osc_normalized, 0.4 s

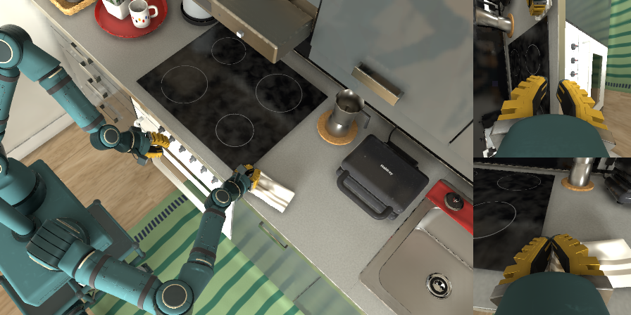R 659 -363 939, 92 8 -39, 16 -97 19, 0. L 478 -119 1027, 67 -38 -64, -64 16 -75, 18. Camera 170 -710 2226, 34 30 -89, 71 -71 3

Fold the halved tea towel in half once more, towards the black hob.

[0.000, 0.000, 0.000, 0.000, 0.000, 0.000, 0.50, 0.000, 0.000, 0.000, 0.000, 0.000, 0.000, 0.63]
